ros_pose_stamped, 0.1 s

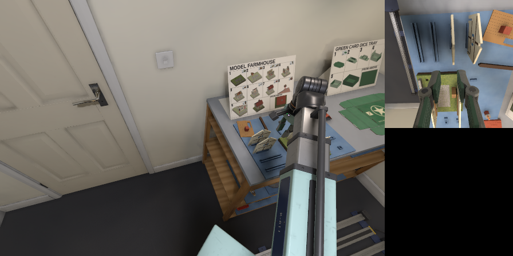R 615 168 1017, 1 -1 -100, 61 79 0, 26. Base. Camera 17 215 1590, 51 38 -77, 59 -81 0
pose: {position: {x: 0.6148, y: 0.1678, z: 1.0167}, orientation: {x: 0.320, y: 0.947, z: -0.003, w: 0.006}}
gripper: {position: 0.0265}
base: {forward: 0.0000, left: 0.0000, turn_left: 0.000}

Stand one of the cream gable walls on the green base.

pose: {position: {x: 0.5957, y: 0.1973, z: 1.0167}, orientation: {x: 0.320, y: 0.947, z: -0.002, w: 0.003}}
gripper: {position: 0.0270}
base: {forward: -0.0001, left: 0.0001, turn_left: 0.000}
